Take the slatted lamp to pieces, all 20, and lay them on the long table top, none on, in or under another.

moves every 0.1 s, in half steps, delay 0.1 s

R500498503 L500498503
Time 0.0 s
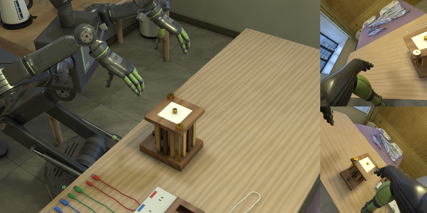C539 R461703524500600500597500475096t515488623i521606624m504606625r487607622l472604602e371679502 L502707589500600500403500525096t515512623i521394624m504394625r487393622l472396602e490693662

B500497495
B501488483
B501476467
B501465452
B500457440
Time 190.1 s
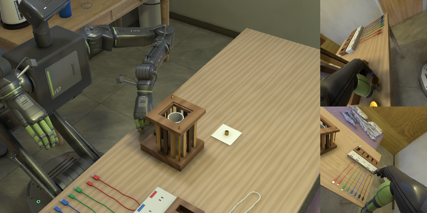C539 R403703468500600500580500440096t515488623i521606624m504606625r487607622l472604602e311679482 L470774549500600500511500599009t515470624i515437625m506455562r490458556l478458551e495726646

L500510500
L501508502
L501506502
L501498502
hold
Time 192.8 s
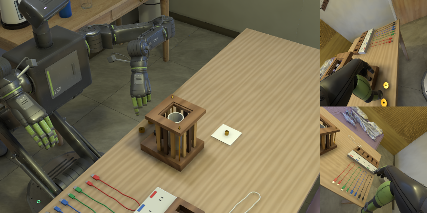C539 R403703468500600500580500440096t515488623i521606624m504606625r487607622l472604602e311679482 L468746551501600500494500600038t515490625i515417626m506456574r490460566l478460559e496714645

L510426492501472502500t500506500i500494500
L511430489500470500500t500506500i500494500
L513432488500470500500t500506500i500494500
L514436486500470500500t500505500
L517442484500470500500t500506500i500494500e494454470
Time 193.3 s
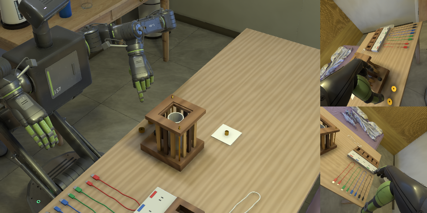C539 R403703468500600500580500440096t515488623i521606624m504606625r487607622l472604602e311679482 L471726548499600500467500594052t515499625i515407626m506456574r490460566l479461560e496703638

L528456478500470500500
L538472471500472500500t500506500i500494500
L546486464502472499500
L549490462501470497500t500506499i500495499
L549492462499470498500
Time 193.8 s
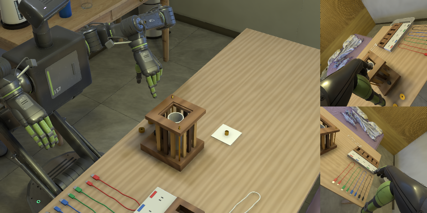C539 R403703468500600500580500440096t515488623i521606624m504606625r487607622l472604602e311679482 L480718540499600501442499582064t515507625i515400626m506456574r490460566l479461560e495694628

L548494463499470498500t500504498i500495498
L539494469499476498500t500503499
L528494480499484498500
L516496491497490499500
hold
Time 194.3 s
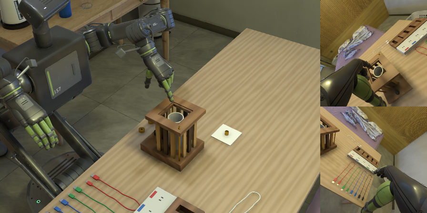C539 R403703468500600500580500440096t515488623i521606624m504606625r487607622l472604602e311679482 L490716532500600500426500567072t515512623i515395623m506456574r490460566l479461560e494692619

L499498503500500500500
hold
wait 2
Li501500500
Li503499500m499499511
Li506499501m498487534
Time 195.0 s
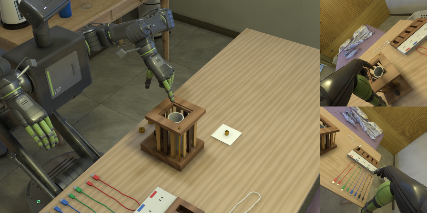C539 R403703468500600500580500440096t515488623i521606624m504606625r487607622l472604602e311679482 L490716532500600500426500567072t515512623i515395623m506456574r490460566l479461560e493692618

Li507500501m499456547
Li506500501m501442537
Lm502453516
Lm501475502
hold
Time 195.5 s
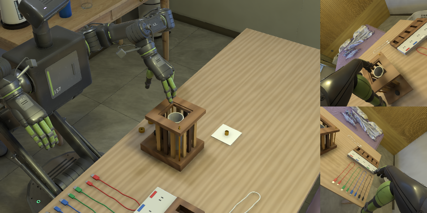C539 R403703468500600500580500440096t515488623i521606624m504606625r487607622l472604602e311679482 L490716532500600500426500567096t515512623i524395625m506402626r490460566l479461560e493692618

hold
L503504501500498500500t500494502i500504501m500504500
L506510500500496500500t500488502i500510501m500511500
L507516497500492500500t500485501i500511500m500511500e499500498
L507520497500490500500t500489500m500511500
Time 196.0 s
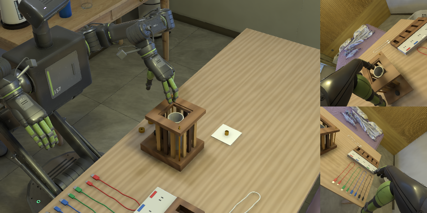C539 R403703468500600500580500440096t515488623i521606624m504606625r487607622l472604602e311679482 L491717531500600500425500566092t515507625i524401627m506399626r490460566l479461560e494692618

L506522498500492500500t500492499i500507499m500511500
L506522498i500510500m500511500
L504520500t500494500i500505500m500505500
L501514502t500495500i500505500m500504500
L502506504t500495500i500501500m500502499l500500499
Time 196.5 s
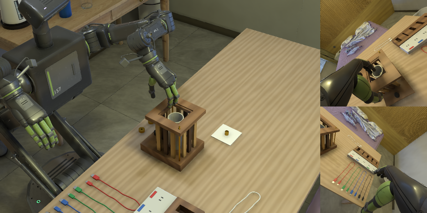C539 R403703468500600500580500440096t515488623i521606624m504606625r487607622l472604602e311680482 L492723530500600501421500562062t515493624i524416626m506415626r490460566l479461560e494694617

Lt500498500i500502500m500502500
Lt500495500i500503500m500503500r500500499
L499498503t500500501i500501500m501500500r499500500
Lt500501500r499500500
Li500499500m500499500r500500501
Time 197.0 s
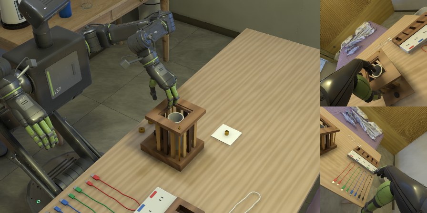C539 R403703468500600500580500440096t515488623i521606624m504606625r487607622l472604602e311680482 L493724530500600501421500562054t515487625i524419626m506418625r490460566l479461559e494695617

L501504502t500500499r501500500
L501514502m500501500
L501520502t500496500i500502500m500502500
L501522502t501487499i500507499m500506499r500500498l500499499
L499520503t500495500i500503500m500503500r499500500l500499500
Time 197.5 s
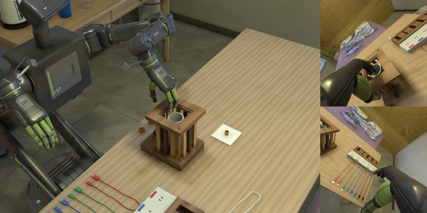C539 R403703468500600500580500440096t515488623i521606624m504606625r487607622l472604602e311680482 L493728530500600501421500562052t515486624i524419625m506419625r490460566l479461559e494696618

L499516503t500502500m500501500l500500501
L501510502r500500501
L501504502i500499500m500499500
hold
Lt500495500i500505500m500505500
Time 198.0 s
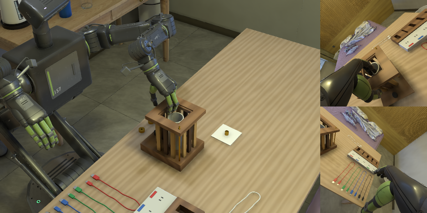C539 R403703468500600500580500440096t515488623i521606624m504606625r487607622l472604602e311680482 L493731530500600501421500562049t515485624i524421625m506421625r490460566l479461560e495698618

Lm500505500
Lt500495500i500505500m500505500
Lt500496500i500505500m500505500
Lt500497500i500505500m500505500
Lt500497500i500505500m500505500
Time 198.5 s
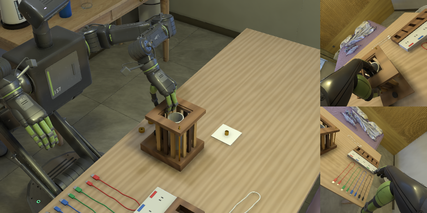C539 R403703468500600500580500440096t515488623i521606624m504606625r487607622l472604602e311680482 L493731530500600501421500562037t515480624i524428626m506428625r490460566l479461560e495698618

Lt500495499m500503499
Lt501480495i499510497m500509496r500500498l500499498
Lt503466489i498517495m499515494r500500497l501500497
Lt504463486i498519494m499517493l501499497
Lt504462486i497520494m499519493r500500497l501499497
Lr500500497
L499494503r500500497l500500498
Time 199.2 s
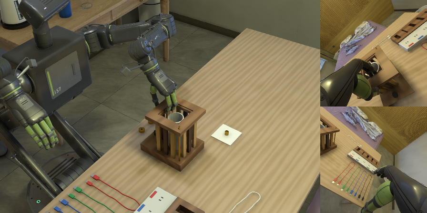C539 R403703468500600500580500440096t515488623i521606624m504606625r487607622l472604602e311680482 L493731530500600501421500562032t515477624i524430625m506430625r490460563l479460556e495698618

L499492503r500500497l500500498
L500490504
L500490504i498521493r500499497l500499498
L499488503
L499488503
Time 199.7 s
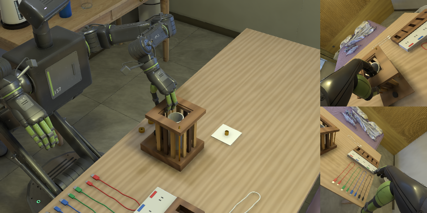C539 R403703468500600500580500440096t515488623i521606624m504606625r487607622l472604602e311680482 L493730530500600501421499562032t515476624i523430625m506430625r490460559l479459553e495698618

L499490503r499499499l500499498
hold
hold
Lr500499499
hold
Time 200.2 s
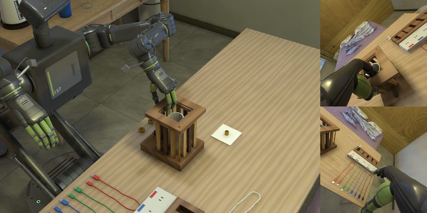C539 R403703468500600500580500440096t515488623i521606624m504606625r487607622l472604602e311680482 L493729530500600501421499562032t515477624i523430625m506430625r490458557l478458551e495697618

L499494503
L499490503
L499486503
L499486503
L502486504
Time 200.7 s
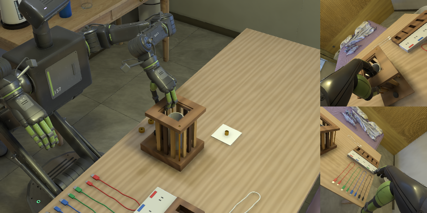C539 R403703468500600500580500440096t515488623i521606624m504606625r487607622l472604602e311680482 L493728530500600501421499562032t515477624i523430625m506430625r490458556l478458551e495697617

L502484504
L500482504
L499484503
L501486502497500499500
L499486503
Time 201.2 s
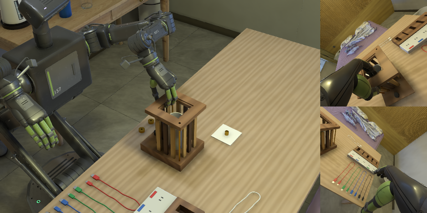C539 R403703468500600500580500440096t515488623i521606624m504606625r487607622l472604602e311680482 L493724530500600501421499562032t515477624i523430625m506430625r490458556l478458551e494695617

L499486503
L499486503e496486500
L501484502
L502484504
L500486504
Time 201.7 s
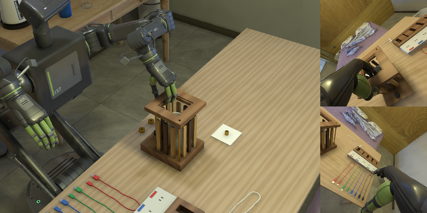C539 R403703468500600500580500440096t515488623i521606624m504606625r487607622l472604602e311680482 L493721530500600500421500562032t515477624i523430625m506430625r490458556l478458551e494693617

L499486503
L501486502
L501488502
hold
hold
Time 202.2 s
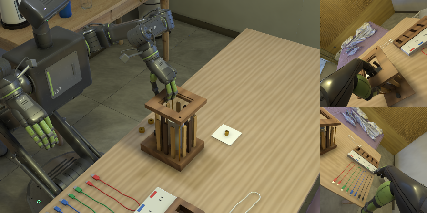C539 R403703468500600500580500440096t515488623i521606624m504606625r487607622l472604602e311680482 L493718530500600500421500562032t515477624i523430625m506430625r490458556l478458551e493692617

hold
hold
L513496516
L529494529500498500500
L549490545
L564488556500498500500
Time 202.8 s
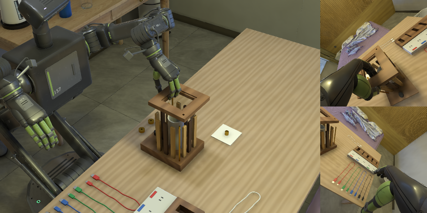C539 R403703468500600500580500440096t515488623i521606624m504606625r487607622l472604602e311680482 L497718534500600500421500561032t515477624i523430625m506430625r490458556l478458551e494692620

L570490560499498498500
L567492559499498498500e501508556
L569494558
L571498553500498500500
L574506548
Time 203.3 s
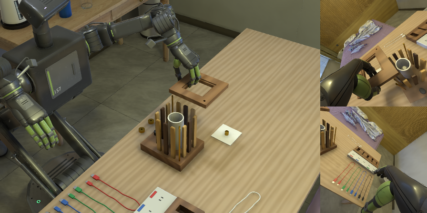C539 R403703468500600500580500440096t515488623i521606624m504606625r487607622l472604602e311679482 L516716549500600500420500560032t515477624i523430625m506430625r490458556l478458551e495695634

L575510547499498498500
L577514546
L577516546
L574518543e498512520
L572522539t504463485i499520494r500499500
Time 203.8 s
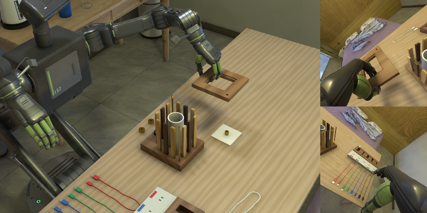C539 R403703468500600500580500440096t515488623i521606624m504606625r487607622l472604602e311680482 L537720561500600500419500559032t515477624i523430625m506430625r490458556l478458551e495701642

L571530536
L568538533
L564548530
L560556525
L557560524
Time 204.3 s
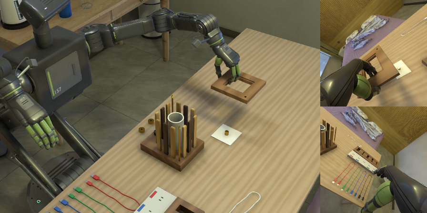C539 R403703468500600500580500440096t515488623i521606624m504606625r487607622l472604602e311680482 L555731570500600500419500559031t515476624i524430625m506430625r490457556l478458551e495706644

L557560522
L553560519e505518487
L545564516
L536568513
L523574510
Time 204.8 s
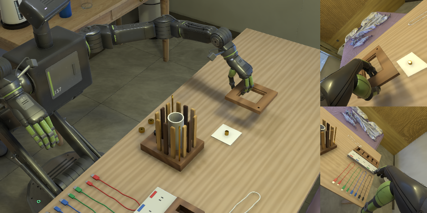C539 R403703468500600500580500440096t515488623i521606624m504606625r487607622l472604602e311680482 L570749575500600500419500559031t515476624i524430625m506430625r490457556l478458551e496712641

L513580505
L506580504
L501566502
L500546500
L500522500
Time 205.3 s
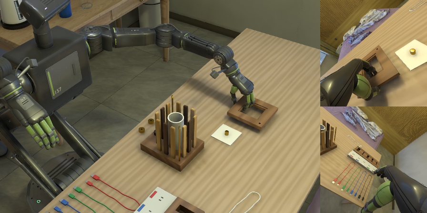C539 R403703468500600500580500440096t515488623i521606624m504606625r487607622l472604602e311680482 L573770576500600500419500559031t515476624i524430625m506430625r490457556l478458551e496721640

hold
hold
hold
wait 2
L496494500t505463485m499520492
hold
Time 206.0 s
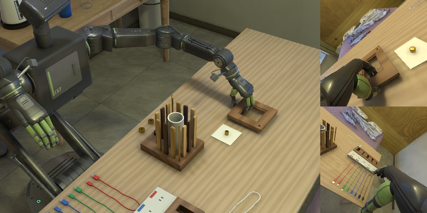C539 R403703468500600500580500440096t515488623i521606624m504606625r487607622l472604602e311680482 L573772576500600500419500559031t515476624i524430625m506430625r490457556l478458551e496723640

hold
hold
L500498500
L501500502
L498504501
L498506501
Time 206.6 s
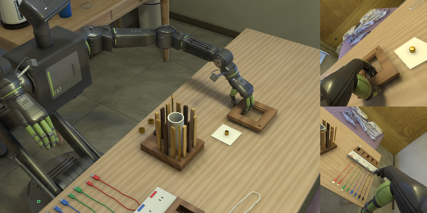C539 R403703468500600500580500440096t515488623i521606624m504606625r487607622l472604602e311680482 L573772576500600500419500559031t515476624i524430625m506430625r490457556l478458551e496723640

L498508501e500498500
L498508501
L498508501
L498508501
L499504503
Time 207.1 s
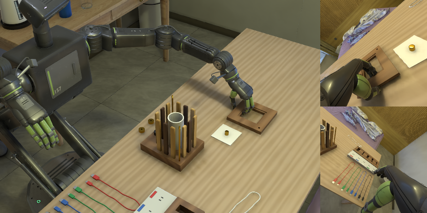C539 R403703468500600500580500440096t515488623i521606624m504606625r487607622l472604602e311679482 L573775576500600500419500559031t515476624i524430625m506430625r490457556l478458551e496723640

L499502503
hold
L498498501500500500500
hold
hold
hold
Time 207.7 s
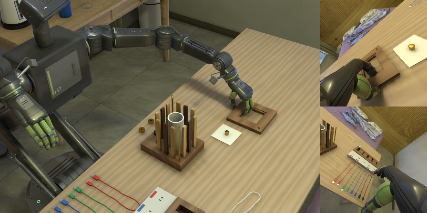C539 R403703468500600500580500440096t515488623i521606624m504606625r487607622l472604602e311679482 L573776576501600500419501559031t515477624i524430625m506430625r490457556l478458551e496724640

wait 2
L499498503501500502500t504469489i497516495m499516494
Lt502488497i499506498m500506498
Lt500501500i500499500m500499500
Lt500503500i501497500m500497500
Lt500504500i500495500m500495500
Lt500507500i500492500m500492500r500500503l500501501
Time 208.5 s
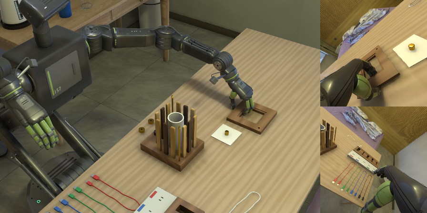C539 R403703468500600500580500440096t515488623i521606624m504606625r487607622l472604602e311679482 L573776576500600500419500559036t515479624i524428625m506428625r490457556l478458551e496724640

Lt500505500i500495500m500495500r500501504l501502505
Lt500502500i500498500m500498500r500504505l500502504
Lt500504500i499497500m500497500r500502505l501502506
L498490501t500503500r500500504l500501504
L498482501t500504500i500496500m500496500r500499503l501500504
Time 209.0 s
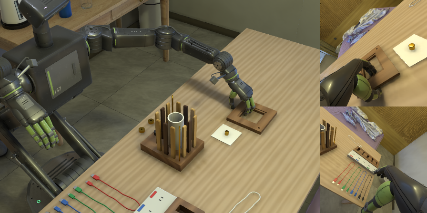C539 R403703468500600500580500440096t515488623i521606624m504606625r487607622l472604602e311679482 L573776576500600500419500559049t515485624i524421625m506421625r490460562l478461555e496724640

L500466500i500498500m500498500r500500502l500500502
L500452500
L498462501r500501501
L498484501
Lr500500501
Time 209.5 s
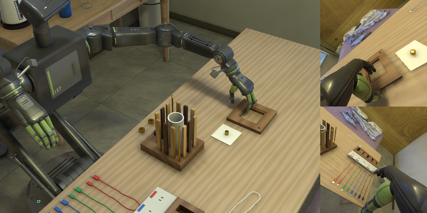C539 R403703468500600500580500440096t515488623i521606624m504606625r487607622l472604602e311679482 L573768576500600500419500559056t515489624i524418625m506418625r490460565l479461559e496721640

hold
hold
hold
L489480494500504500500i500499500m500499500
L479462485500510500500t500502500i500498500m500498500
L469440478500516500500
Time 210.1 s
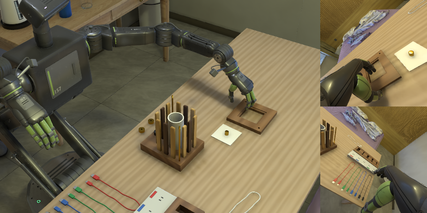C539 R403703468500600500580500440096t515488623i521606624m504606625r487607622l472604602e311679482 L571765575500600500421500561056t515489624i524418625m506417625r490460566l479461559e496720641

L461428473500518500500t500503500i500497500m500497500
L457418470500520500500m500498500
L457420470500520500500t500503500i500497500m500497500
L454422467500520500500t500502500e500466494
L451428464500522500500t500502500i500498500m500498500
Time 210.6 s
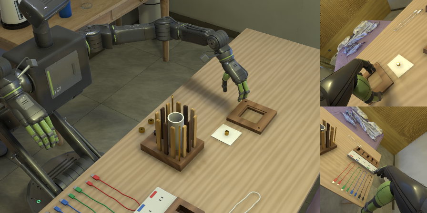C539 R403703468500600500580500440096t515488623i521606624m504606625r487607622l472604602e311679482 L561746568500600500432500574064t515493624i524414625m507414625r490460566l479461559e496714641

L445436462500522500500
L442440459499522503500t500502500i500498500m500498500
L439446458501522502500
L435448453500522500500t500502500i500498500m500498500
L435450453500522500500
